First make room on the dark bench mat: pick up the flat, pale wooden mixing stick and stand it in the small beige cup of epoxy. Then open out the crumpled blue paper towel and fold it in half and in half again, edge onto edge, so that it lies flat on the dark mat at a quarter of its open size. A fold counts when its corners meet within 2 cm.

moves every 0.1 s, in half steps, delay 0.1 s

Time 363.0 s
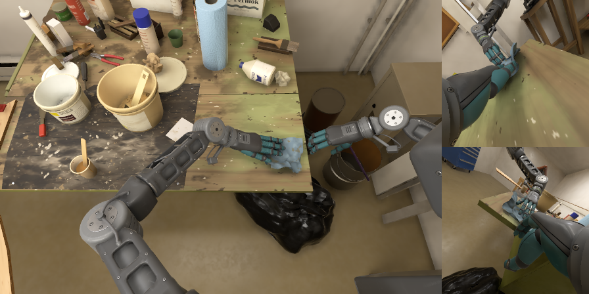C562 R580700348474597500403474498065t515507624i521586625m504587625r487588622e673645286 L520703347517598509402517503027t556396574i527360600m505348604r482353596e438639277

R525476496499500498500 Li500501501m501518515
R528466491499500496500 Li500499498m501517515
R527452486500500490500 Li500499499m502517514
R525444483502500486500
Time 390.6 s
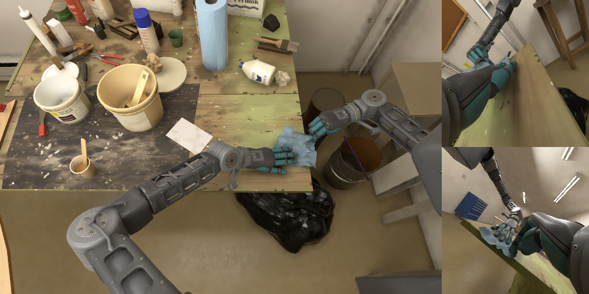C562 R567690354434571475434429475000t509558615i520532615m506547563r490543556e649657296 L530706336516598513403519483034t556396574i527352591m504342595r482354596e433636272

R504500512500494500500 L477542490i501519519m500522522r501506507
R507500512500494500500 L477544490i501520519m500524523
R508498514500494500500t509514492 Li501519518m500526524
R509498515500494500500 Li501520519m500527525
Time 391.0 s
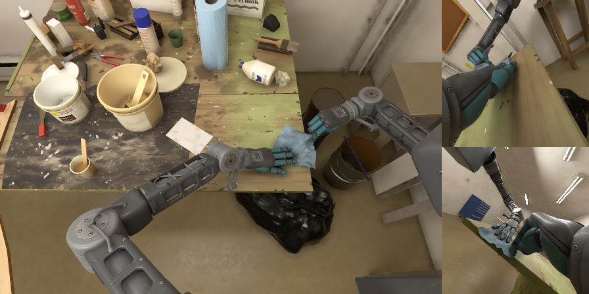C562 R568691356435571472435429473000t509559615i520532615m506547563r490543556e645656299 L530706336518597514403520483034t556396574i527353592m504342596r482354597e433637272

R509496518500494500500 Lm501528525
R510498520500496500500 Li501520519m501529526
R513496520503496500500 Li501521520m501530526
R516496521503496500500 Li502522520m502531526
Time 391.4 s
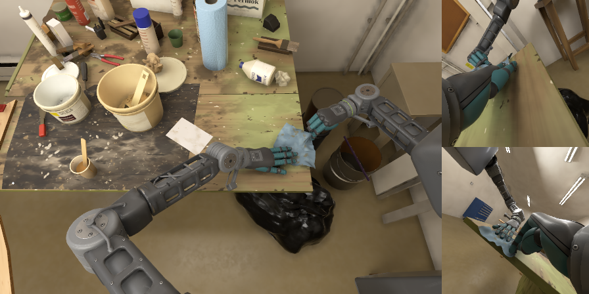C562 R568692357436570469436429470000t509559615i520532615m506547563r490543556e641655302 L530706336518597514404520482033t556396574i526353592m503342596r481355597e433637272

R516494521502494499500 Li502523521m502532527
R511494517500494500500i501495497 Li502523521r502506506
R497504502498494501500t507512493i501498498 Li501523521m501531525
Rt504478510i495523514m500496511r500497510 L478546484i500524521m501531525
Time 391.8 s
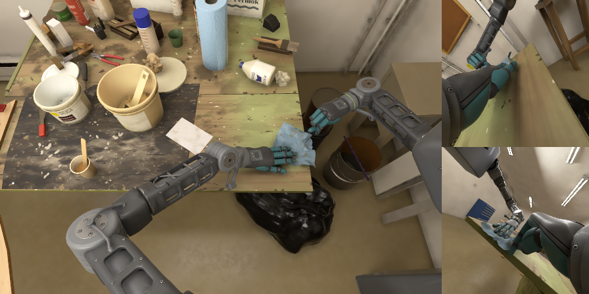C562 R571691362437571467437429467000t511560615i522527612m506547563r490543556e636652306 L530706337519597515404521483031t556396574i527355595m504344599r483357600e432637271

R498502497i495522513 Li500525521r501504503
Rt504482508i496522511 Li500524520r501503503
Rt505491504m500500503
Lr501501502
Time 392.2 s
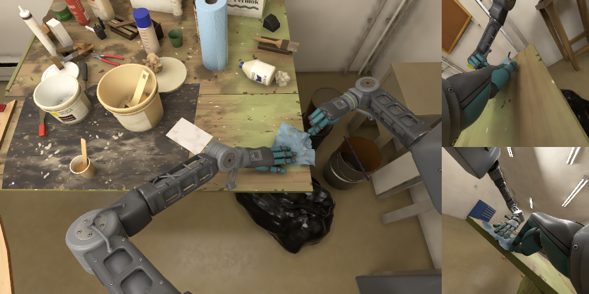C562 R571691362437570467438429467000t509550620i519538621m506543574r490540566e634651307 L530706337519597515404522483031t556396574i527356596m504345600r483358600e432637271

Rt507492504 L496502495500500500500i500524520r501502502
Rt506493503i499510504 Lr501501501
Rt506493503i499511504 L495510494i499522515r500498498
Li500512507r499496496
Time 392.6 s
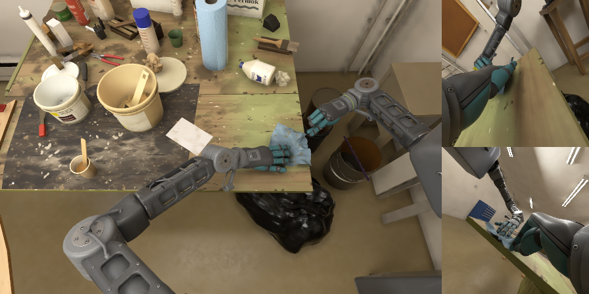C562 R570691361437570466438429467000t508547622i519541622m506543574r490540566e634651307 L530703337525595517406528483017t556396574i527368608m504359614r484358601e432639269

Li500511506m502514509
Rt506494502i500509503 Li499506504m502513508
Li499504503m502511507
Rt505494502 Li499503502m502510507
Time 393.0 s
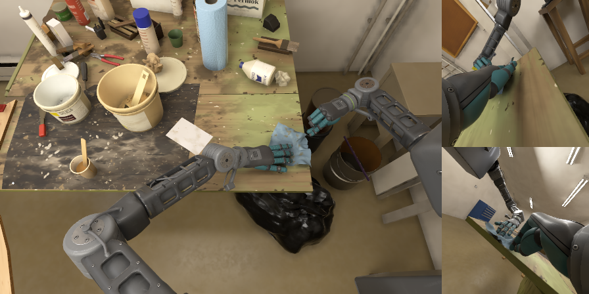C562 R570691361437570466438429467000t508546622i519541622m506543574r490540566e634651307 L530703337525595517405527483017t556396574i527368608m504359613r483355598e432638269

Rt505496502i500508503 Li499502502m502509506
Ri500509503 Li499501501m502508506
Rt504496502 Li499500501m503507505
Rt504495502 Li499500500m503507505
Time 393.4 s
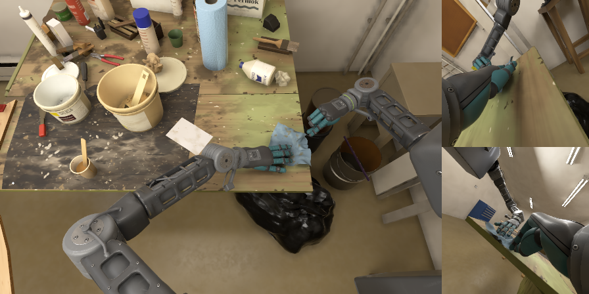C562 R570691361437570466438429467000t508546622i519542622m506543574r490540566e634651307 L530703337524596517405527483020t556396574i527365605m503356611r483355598e432638269

Ri501509504 Li499499500m503506505
Li499499499m503505504
Li499499499m504504504
Rt503500500i501502501r500500499 Li499499499m504504503
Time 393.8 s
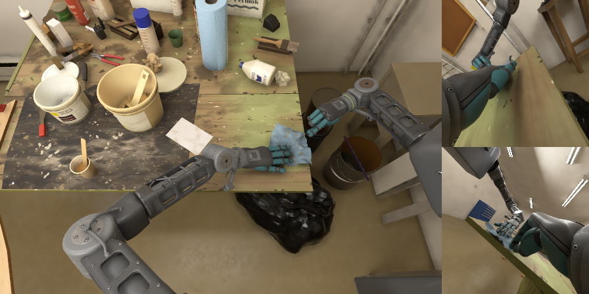C562 R570691361437570466438429467000t509545622i520546624m506543574r490540566e634651307 L529704336523596516405526482023t556396574i527362603m503353608r483355598e432638269

R506500498502502499500t503498500i501502501 L495512496i499499499m504503503
R512496496502504496500t503496501i501504502r500501500 L486512495i500499499m504502502
R521492491502506493500t502488501i499513502r500500501 L475512497i500499499m504502502
R525490490504510492500t502493501i500511502 L465510497i499501500m504501502
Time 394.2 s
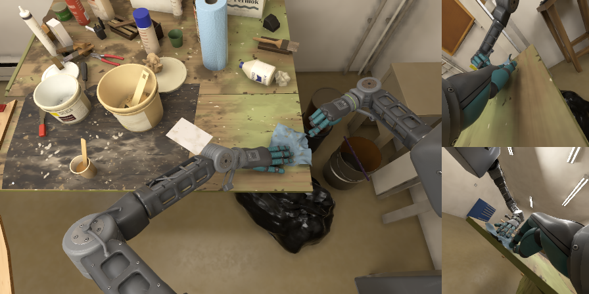C562 R572690361438572468436430467000t510543623i521549625m506543574r490540566e636651306 L528705336522596516405524483027t556396574i527358599m504349604r483355598e432638269

R527490489504512489500t501488501i498515501 L459508499i499501500m503501502
R529488488504512489500t502499501i499507500 L460506498i499501500
R529488488504510489500t502490500i498513499 L469496499i499502502
R527488489505510491500t502499500i499502499 L480484500i499501502m501503503
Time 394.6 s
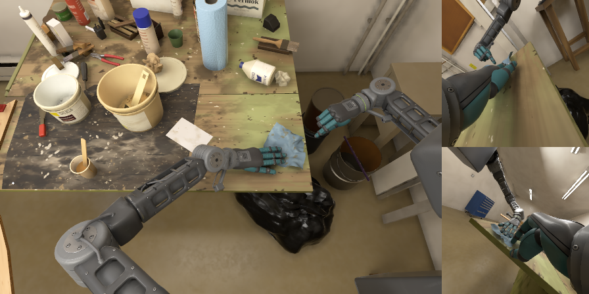C562 R577688359441577475429436471004t512533624i519561627m506543574r490540566e648652301 L521705336521597515404523483029t556396574i527357597m506346602r483355598e429637266

R525488490505510491500t501490500i498508499 L489470499
R527488489504512489500t501497500i498501499 L492460499i500499499m499500499e489474499
R525486486503512488500t501491500i498508499 L485452497i501499499m497498497
R519486485505512486500t501497500i499503500 L475448494498500501500
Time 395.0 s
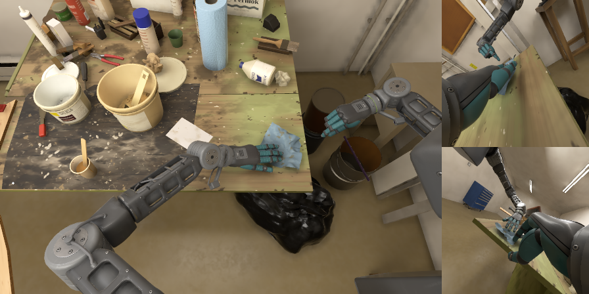C562 R583686357446582482422443474015t514525624i517568625m506543574r490540566e658651295 L518699336520597515404522483027t556396574i526358598m507349604r483355598e427634265

R515484483505512486500t501493500i498508500 L455446494498500504500m498498498
R514486482503514485500t501496500i499504500 L439450497497502510500
R514484482503514485500t500493501i499507500e544472476 L423454499495504514500
R514486482503512485500t500496501i500503500 L413458499494504518500
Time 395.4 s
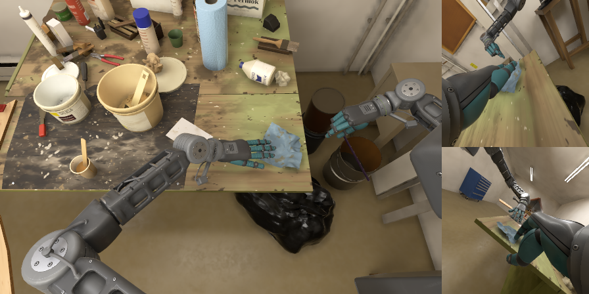C562 R586683354453588489414452480025t515519624i515575625m506543574r490540566e667648290 L509689335516598514403518483029t556396574i527357597m504346602r483355598e423628260

R514484482503512485500t500494500i500506500 L404460501492504519500
R512486480503512485500i500504500 L403460499492504519500
R512488483503512488500 L418466498494504515500
R509492488503508490500 L439474500495502514500
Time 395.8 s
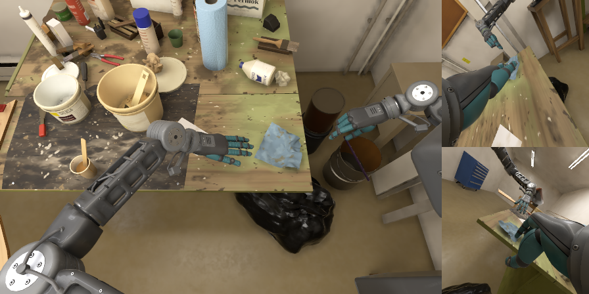C562 R589680350463593495408462487035t515513624i515581625m506543574r490540566e675642285 L490681335504600509401505486029t556396574i527357597m504346602r483355598e419622255

R505496494501504494500 L466488499
R502498499500502497500
hold
L500500500
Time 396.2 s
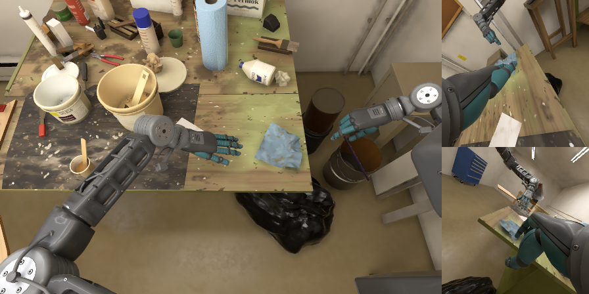C562 R590680349466594496407466490035t515512624i515582625m506543574r490540566e678640283 L483678335499600508401500486029t556396574i527357597m504346602r483355598e418620253

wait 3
R501500502
hold
hold
R500498500
hold
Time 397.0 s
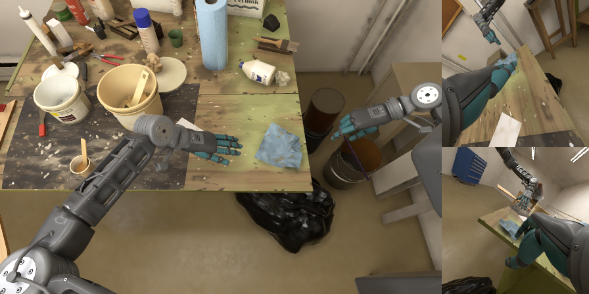C562 R590679349466594496407466490035t515512624i515582625m506543574r490540566e678640283 L483678335499600508401500486029t556396574i527357597m504346602r483355598e418620253

hold
R484500495503498490500 L513500510500502500500e505496516
R465498491502496480500 L527498522500506497500
R446496489505494471500 L541496534502508496500
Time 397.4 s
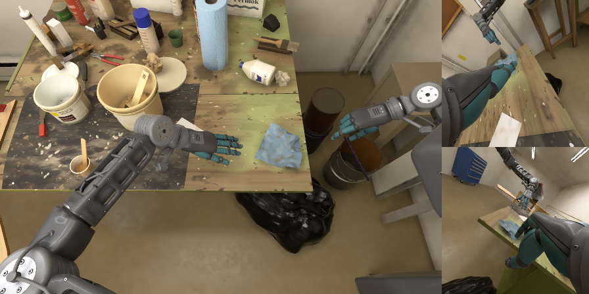C562 R590679349468595496406467489035t515512624i515582625m506543574r490540566e678640284 L484678335499600508401500487029t556396574i527357597m504346602r483355598e418620254

R439496487506494465500 L546496540502510496500
R432496482507492464500 L552498541502510496500
R432496482507492464500 L552496541502510496500
R432498482506492462500 L552496541502510496500
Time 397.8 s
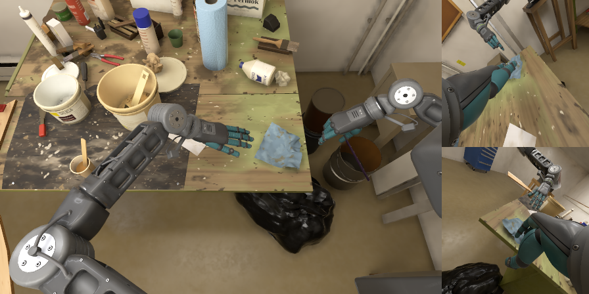C562 R579679347489599499402489484035t515512624i515582625m506543574r490540566e671638293 L493678342503600508400503493029t556396574i527357597m504346602r483355598e423622264

R435500482507492464500e434482559 L552496541502510496500
R445510485506494472500 L556504540501508494500
R457520488504496482500 L563512535500506497500e541510549
R470534491500498490500 L570524531500506497500e545510551
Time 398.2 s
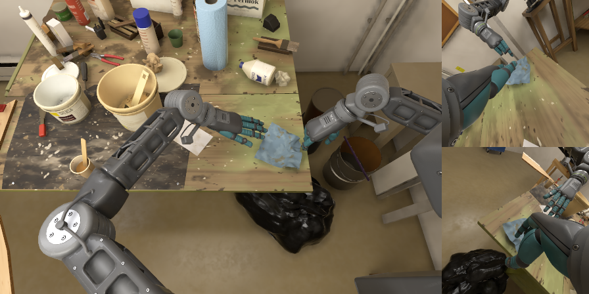C562 R567679344513599503403513479036t515512624i515582625m506543574r490540566e659636304 L504677351506599509400506500029t556396574i527357597m504346602r483355598e430625274

R477540493 L569526530500506497500
R486542495 L554528524500504497500
R492536496 L537528515502502499500
R496530498 L519532508
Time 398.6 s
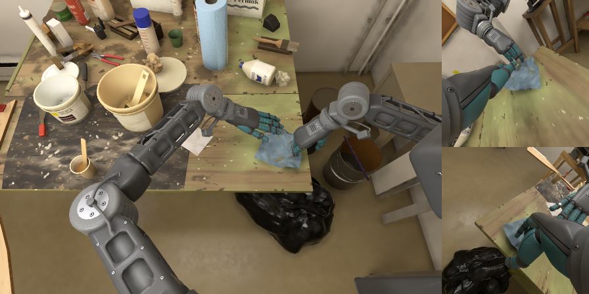C562 R562687342518598503404518478035t515512624i515582625m506543574r490540566e653639306 L517682356508599508400508503029t556396574i527357597m504346602r483355598e439627283

R497524500 L511534507
R500518500 L505536509500500497500
R500514500 L505540509
R502512499 L503542508
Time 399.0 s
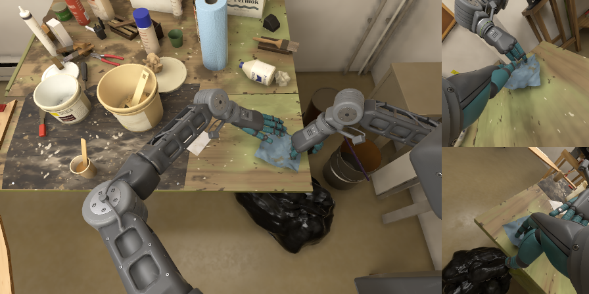C562 R561691342517598503404518478035t515512624i515582625m506543574r490540566e653641305 L520689358509599508400509504029t556396574i527357597m504346602r483355598e443631285

R503514500 L505538506
R504514499 L502530506502500499500
R504514499 L502524506
Ri499503500 L502520506
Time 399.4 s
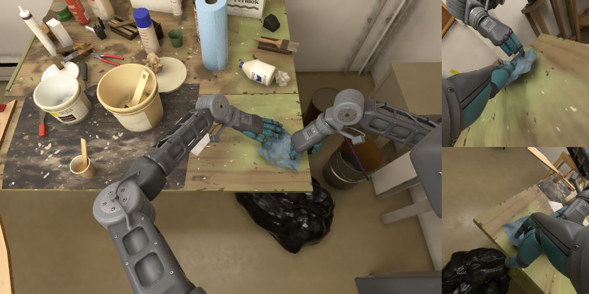C562 R561692342516599503404516478035t515512624i516580625m506543574r490540566e653641305 L520696360510599509401510504029t556396574i527357597m504346602r483355598e445635286

R504514499502502496500 L502522506e511502507
Ri498504500 L498522507
Ri498504501 L494526505499500498500
Ri498505501 L489530506
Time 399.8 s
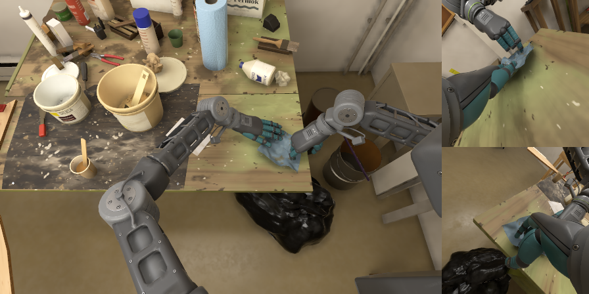C562 R561692342516599504404516479035t515512624i516580625m506543574r490540566e653641305 L521700361510599509401510504029t556396574i527357597m504346602r483355598e447636287

L488530507
L486530508500500500500i499501501m500503503
R504514499i498506500 L488530507m499505506
R505514496i498507500 L487524510m499507509
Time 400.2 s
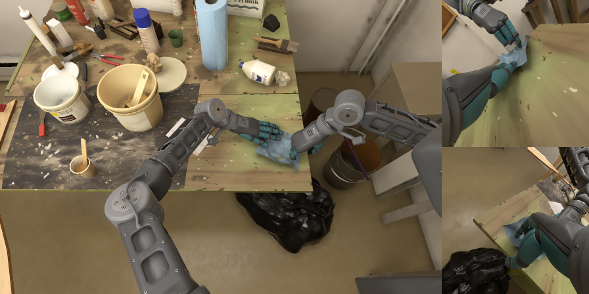C562 R561692342516599504404516478035t515512624i515580625m506543574r490540566e653641304 L519705363515599509401514505034t556396574i528352591m505341594r483354596e450640286

R505514494 L489518511i498504505m499509512
R504514492 L490516513i497506508m498511513
R504514492 L491516512i497507509m498512514r499503504
R504514489 L491516512i497508510m498513515r499504504
